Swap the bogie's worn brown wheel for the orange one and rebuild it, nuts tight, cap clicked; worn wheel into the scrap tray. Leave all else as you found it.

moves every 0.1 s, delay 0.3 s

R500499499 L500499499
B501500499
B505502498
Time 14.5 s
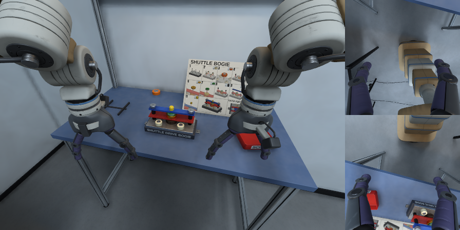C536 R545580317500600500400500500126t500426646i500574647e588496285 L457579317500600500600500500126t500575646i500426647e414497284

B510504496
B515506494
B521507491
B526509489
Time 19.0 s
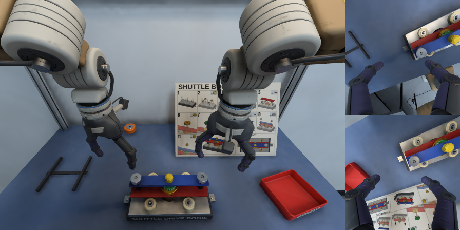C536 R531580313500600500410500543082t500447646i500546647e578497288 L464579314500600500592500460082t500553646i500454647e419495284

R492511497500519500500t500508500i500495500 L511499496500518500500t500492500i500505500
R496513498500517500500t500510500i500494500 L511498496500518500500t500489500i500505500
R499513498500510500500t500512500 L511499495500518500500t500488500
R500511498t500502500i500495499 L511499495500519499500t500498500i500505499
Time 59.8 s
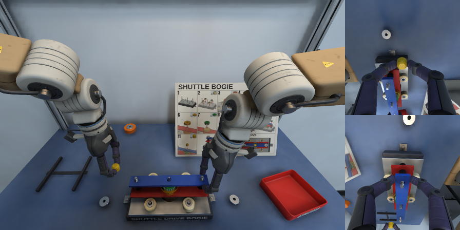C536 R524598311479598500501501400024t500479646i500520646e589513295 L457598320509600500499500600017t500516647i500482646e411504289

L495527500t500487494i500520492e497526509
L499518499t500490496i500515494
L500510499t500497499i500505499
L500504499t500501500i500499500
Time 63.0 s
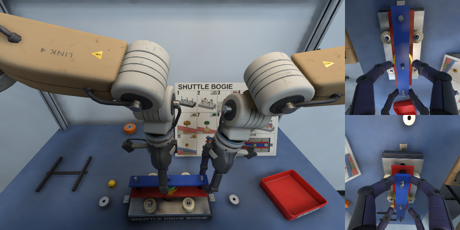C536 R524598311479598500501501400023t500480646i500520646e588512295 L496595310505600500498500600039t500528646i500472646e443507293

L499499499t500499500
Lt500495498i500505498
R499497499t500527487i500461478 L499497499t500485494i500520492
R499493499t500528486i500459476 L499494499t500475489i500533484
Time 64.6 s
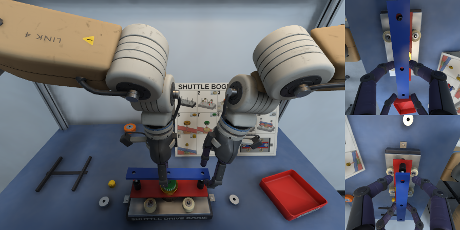C536 R524589311479598500501501400040t500471646i500528647e589507292 L496589310505600500498500600023t500519645i500479646e443503291

R499498499 L465495499500500498500
L451495500500500497500
R499498499500500500500 L444496503
R499500499 L443497505500500499500
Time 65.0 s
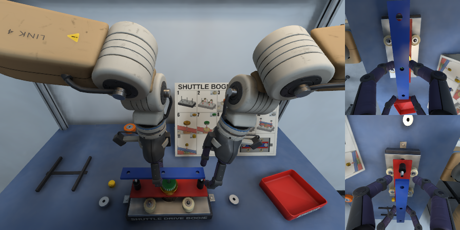C536 R524589311479598500501501400041t500471646i500528647e589507292 L491588310506600500498500600023t500519645i500479646e439503291

R499506499 L443498507e454500488
R498514499t500504500i500496500 L442498508e457500486
R497520499t500506499i500489498 L445499509e462503486
R498523499t500504500i500495500 L445501509e465506486
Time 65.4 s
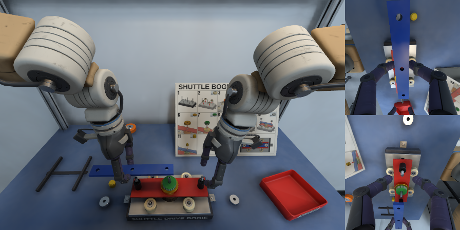C536 R524589311479598500501501400041t500471646i500528647e589507292 L469587312509600501498499600023t500519645i500479646e417502290

R499522499t500504500i500495500 L444507509e468509487
R500517499t500503501i500497501 L446511510
R500509499t500504500i500496500 L448518510
Rt500504500i500495500 L451523510
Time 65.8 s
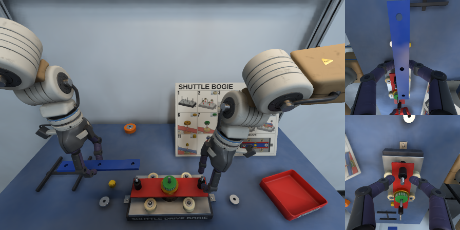C536 R523598311479598500501500400029t500476645i500522646e588512295 L446588316509600500498500600023t500519645i500479646e400504283

Rt500505500i500495500 L452526511
Ri500495500 L453528511
Rt500504500i500495500 L454528511e485524499
Rt500506498i500489496 L456528510e487528501
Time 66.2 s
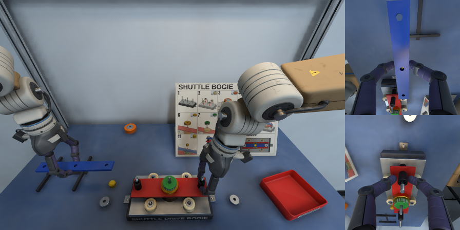C536 R523602311479598500501500400020t500481646i500518647e587515297 L424597321509600500498500600023t500519645i500479646e388510279

Rt500517492i500474486 L465531508e491527503
Rt500527485i500461475 L478532505e495526505
Rt500527484i500461474 L491525503e498522506
Rt500525487i500463478 L498518500t500478490i500533484
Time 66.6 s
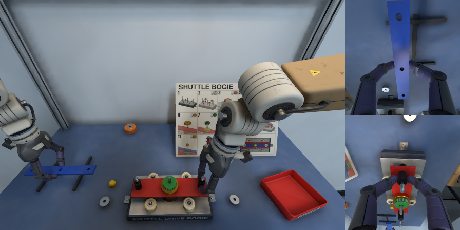C536 R523602311479598500501501400015t500483646i500515647e587515297 L405609326509600500498500600023t500519645i500479646e381520278

Rt500518492i500471485 L501509499t500492497i500512496
Rt500517493i500472486 L502503499t500501500i500499500
Rt500520491i500469483 Lt500503500i500497500
Rt500523489i500465480 Lt500505500i500496500
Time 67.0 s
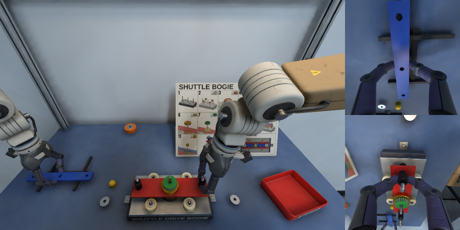C536 R523601311479598500501501400012t500485645i500514646e588515297 L401620327509600500498500600023t500519645i500479646e379529279

R502499499t500526486i500462476 Lt500508500i500494500
Rt500527486i500461475 Li500494500
Li500497500
hold
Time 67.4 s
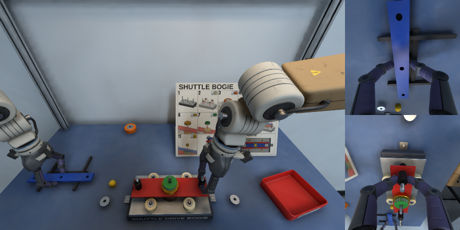C536 R523601311479598500501500400013t500485645i500514646e588515297 L401621327509600500498500600031t500523645i500475646e379529279

L502498499
L503497498
hold
hold
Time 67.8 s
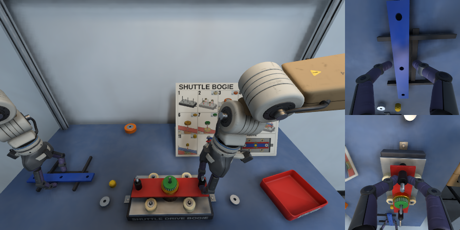C536 R523601311479598500501500400012t500485645i500514646e588515297 L401621327509600500498500600041t500529646i500471646e379529279

hold
R502489498t500523489i500465480 L501492499
R502478498t500520490i500469483 L503483499t500496500i500504500
R503467498t500518491i500471485 L511472496500500499500
R504461500t500517493i500473487 L523466493i500504500
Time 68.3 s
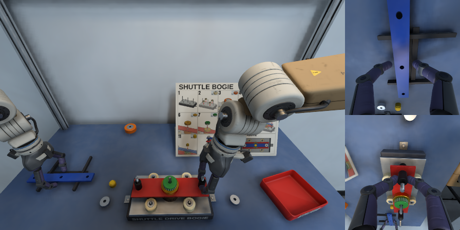C536 R523601311479598500501500400012t500485645i500514646e588515297 L402620327509600500498500600041t500529646i500471646e379529279

R512462505t500516493i500475488 L536468490500500498500t500498500i500504500
R522472511t500515493i500476488e512485487 L546474489500500498500t500493498i500511497
R531495518t500513495i500480491 L550477488499500498500t500497499i500504499
R535517521t500511496i500483493 L551477488499500498500t500501501i500498501e518483510
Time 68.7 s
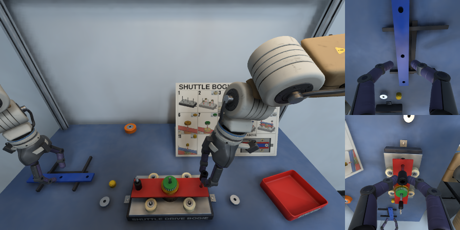C536 R523590311479598500501501400013t500485645i500514646e589508293 L406611326510600501498499600034t500525646i500474646e379525278

R532535519t500505498i500490496 L550477488500500497500i500495502e520480509
R527543515t500507497i500489496 L551477488500500497500e521481509
R525547513t500509497i500487495 L551477487499500497500e523484511
R523547512t500511496i500485494 L550478487499500497500e525487512
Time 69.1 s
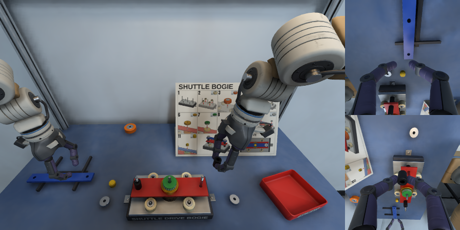C536 R534587318479598500501500400013t500484645i500514646e596507290 L425601322512599501498499600025t500522645i500480645e384519280

R518545510t500512495i500483493 L551478487e527487512
R511540506t500513495i500481492 L550479487500500497500e529488511
R505529502t500515494i500479491 L551483487
R501519500t500511495i500484493 L551491487500501497500
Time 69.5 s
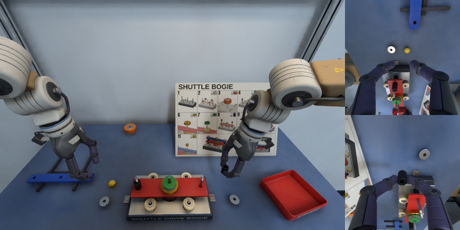C536 R545606324479598499502500400014t500484646i500514646e601518293 L446592317515599501498499600031t500524646i500477647e393511284

R500509499t500503499i500494498 L543505489500501497500
R499503499t500498500i500501500 L532519492500500497500
R499500498t500497500i500503500 L517529495
Rt500495500i500505500 L505533497t500495500i500505500
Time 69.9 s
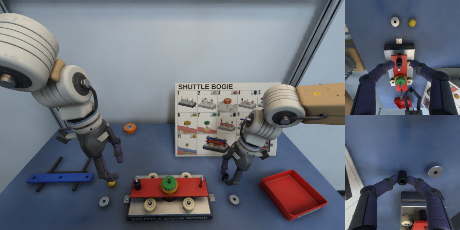C536 R547619326479598500501500400013t500484645i500514646e601526296 L467586312518598501498499600031t500524646i500476647e405507289

Rt500492500i500509500 L499527499500500499500
Rt500495500i500507500 L499517499t500495500i500505500
L499508499t500495500i500505500
Lt500495500i500505500
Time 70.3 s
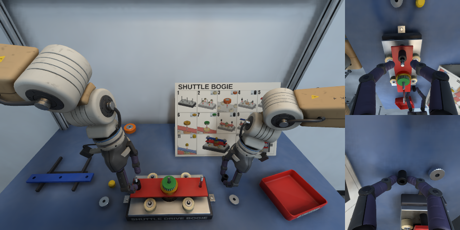C536 R547621326479598500501500400020t500481646i500517646e601527296 L476597310520598501498500600029t500523646i500477647e412513294

Lt500495500i500505500
Lt500497499i500504499
Lt500492496i500512495
Lt500486494i500520491
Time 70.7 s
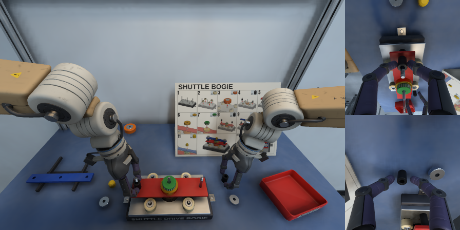C536 R547621326479598500501500400031t500475646i500524646e601527296 L476602310520598501498500600017t500517647i500483647e411517296

L499499499t500485493i500522489
L498499499t500484493i500522490
hold
hold
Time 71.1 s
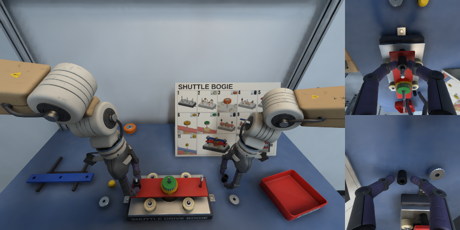C536 R547621326479598500501500400031t500475646i500524646e601527296 L476602310521598501498500600014t500515646i500485646e411517296

R499489499t500487500i500513500 L498489499
R498477499t500485500i500515500 L498478499e499484493
R495464497500500499500 L498466498
R491456496500500498500i500507500 L496461498
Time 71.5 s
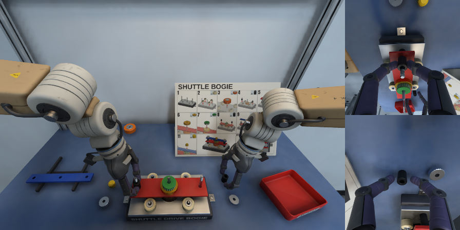C536 R547621326479598500501500400032t500475646i500524646e601527296 L476601310521598501498500600013t500515646i500485646e411517296

R485451494500500498500 L487463496
R480452492499500497500 L476472494t500490496i500515494
R475456491499500497500e475471496 L465492492t500488495i500517493
R469459490500500497500 L457511491t500487495i500520492
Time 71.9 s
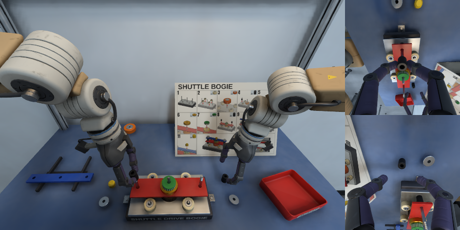C536 R545605325480598501501501400060t500461646i500538646e601519294 L475588310521598501498499600013t500515646i500485646e410509292

R462470487500500497500 L454526491t500488495i500518493
R456481484499500497500 L456532491t500493497i500511496
R453491483499500498500 L459534491t500494498i500510497
R452496483500500498500 L459535491e469524485
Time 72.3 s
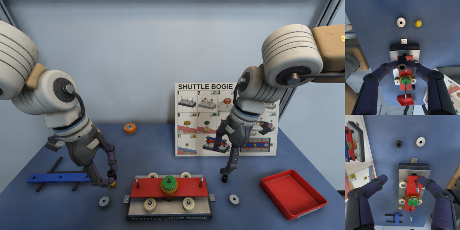C536 R534588322484599501501501400061t500461646i500539646e592507292 L460587307521598501498499600013t500515646i500485646e398508286

R452499483500500498500 L460535491t500492497i500511496e471523483
R454501483500500498500 L463534491
R462510486 L472534493t500490497i500514495
R473521490500500499500 L483533496t500489496i500516494
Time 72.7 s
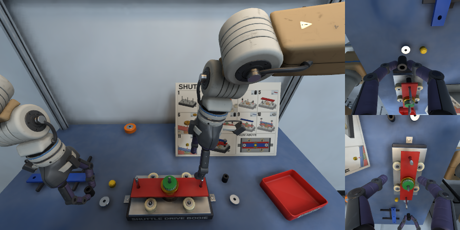C536 R515585315488599500501500400061t500461646i500539646e575504293 L443602304521598501498500600015t500516646i500484647e383519280

R487534495 L493526498t500488495i500518492
R496540497t500505500i500495500 L499518499t500490496i500515494
R501533498 L501509499t500497499i500505498
R501519498501500500500t500505500i500495500 L501503498t500501500i500499500
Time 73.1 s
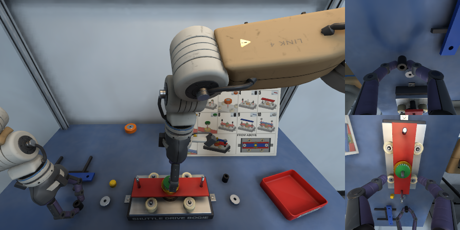C536 R501591311491600500501500400061t500461646i500539646e559507294 L432617302521598500498500600014t500515646i500484646e376529275

R501508499t500504500i500495500 Lt500504500i500497500
Rt500504500i500495500 Lt500505500i500495500
Rt500499500i500495500 Lt500509500i500492500
Rt500502500 Lt500506500i500494500
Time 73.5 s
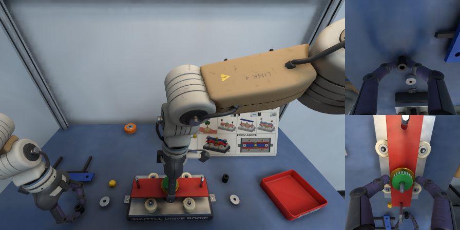C536 R500603310491600500501500400052t500465646i500534646e556515297 L432621302521598501498500600016t500516646i500483647e375532275

Rt500508498i500488497
Rt500515497i500480495 Li500499500
R502499499t500516496i500477493 L502498500
R503499499t500516496i500477493 L503498499
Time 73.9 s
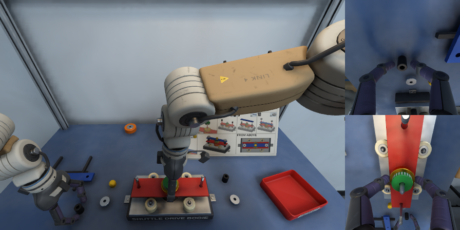C536 R500604311491600500501500400049t500466646i500532647e556515297 L432621302521598501498500600031t500524646i500476647e375532275

Rt500516496i500476493
R503499499
hold
hold
R503489499 L501489499t500511500i500489500
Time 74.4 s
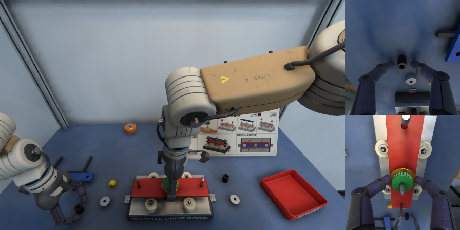C536 R500604311491600500501500400046t500468645i500531646e557515297 L433621302521598501498500600032t500525646i500476647e376532276

R503477499 L503477499t500518500i500483500
R503465499 L510465500500500501500i500484500
R505460499e503475488 L519460501500500502500e515473508
R514463499 L529460503500500503500
R526469498500500500500 L537463504
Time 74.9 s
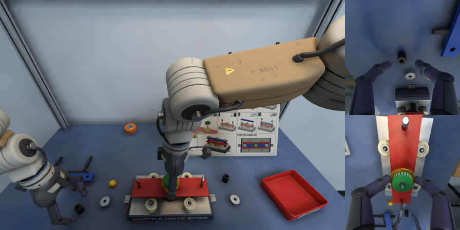C536 R500598310491600500501500400046t500468645i500531646e557513296 L433615302521598501498499600055t500537646i500465647e376530275

R538480497 L541465504499500502500
R548491497 L541467504499500502500
R554497497 L542468504500500502500
R553500496 L543472505500500502500
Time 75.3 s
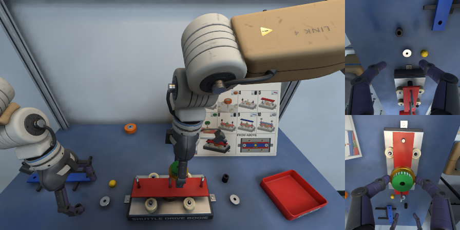C536 R507585310491600501501501400046t500468645i500531646e563504293 L445600304517598501498499600067t500542646i500459647e384518280

R551507496 L546479505e546482513
R549516497e542509495 L550486505500500501500
R543528497e535516498 L552493505500500502500
R533536498e526522503 L551497505
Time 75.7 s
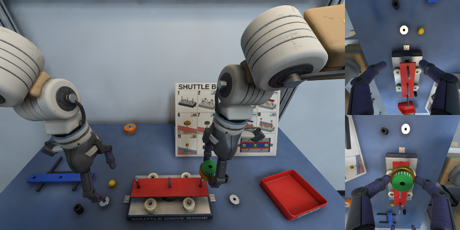C536 R528585309491600501501501400046t500468645i500531646e583503291 L462588306514599501498500600067t500542646i500459647e400508287

R528543498e520528506 L551499506501500501500
R523544498e516530507 L548500506501500501500
R517543497e511528507 L541510504500500502500
R510537498 L530520503
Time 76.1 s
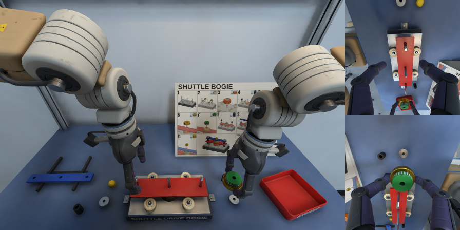C536 R544598309491600500501500400046t500468645i500531646e598510291 L483585308511599500498500600067t500542646i500459647e421504292

R503527499 L515529501501500500500
R499517499t500512498i500482496 L503532500
R498508499t500504499i500494499 L498530499
R499503499t500499500i500501500 L498526499
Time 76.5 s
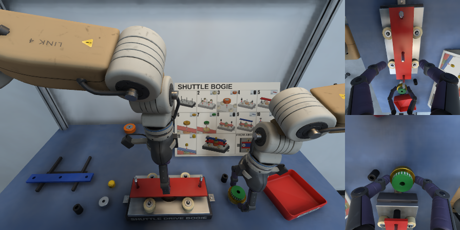C536 R550616309491600500501500400046t500468645i500531646e602521293 L498591310508600499498501600067t500542646i500459647e441507293

Rt500497500i500503500 L499520498
Rt500495500i500504500 L499515499
Rt500493500i500507500 L499508499
Rt500495500
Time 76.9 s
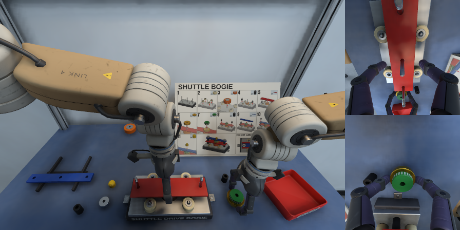C536 R551620309491600500501500400049t500467646i500533647e602524295 L499604311509600500498500600067t500542646i500459647e443514297

Ri500504500
Ri500501500
hold
hold
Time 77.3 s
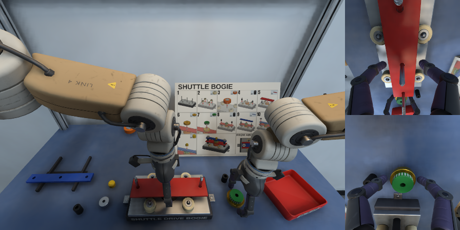C536 R551620309491600500501500400061t500461646i500539647e602525295 L499607310509600500498500600067t500542646i500459647e443517298

R498498499 L498499499
R497498498 L497499499
L497499499
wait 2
R499485499t500498500i500502500
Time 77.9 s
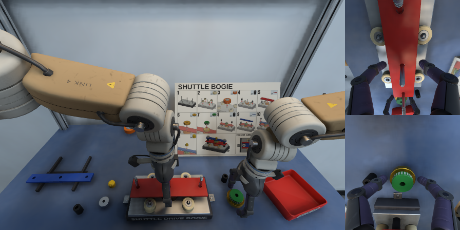C536 R550620308491600500501500400062t500460646i500539647e602525295 L499607310509600501498500600067t500542646i500459647e443517298

R498470499
R492457499500500502500
R485450500500500503500
R478448501500500504500i500501500e492470490
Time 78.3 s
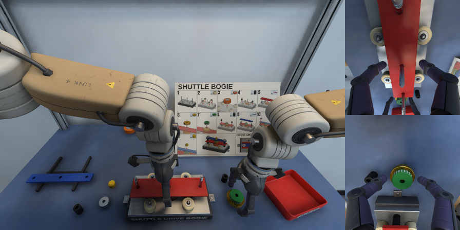C536 R550616308491600500501500400064t500459646i500540647e602523294 L498607310509600500498500600067t500542646i500459647e443517298

R472450501499499504500
R463458502499499504500
R457469503499500504500
R459492503500500504500
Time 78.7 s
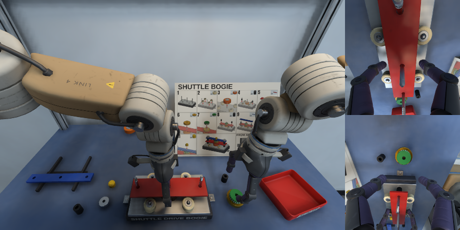C536 R543596309486599501501501400066t500458646i500541646e602512290 L498607311509600500498500600067t500542646i500459647e443517298

R466514502500500504500
R480528500500500503500
R493532499
R499530498 L500498498
